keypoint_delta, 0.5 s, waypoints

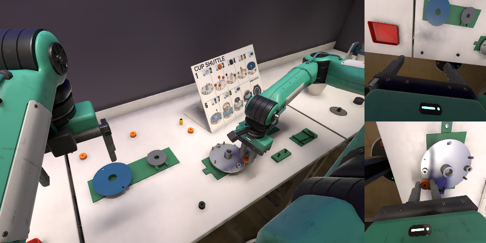R 228 547 462, 0 100 0, -61 0 79, 25. L -194 309 240, 0 100 0, 88 0 47, 110. Base. Camera 1471, 0 64 77, 100 0 0

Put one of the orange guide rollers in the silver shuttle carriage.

R499505500497500504504500494 L500500500500500500500500500
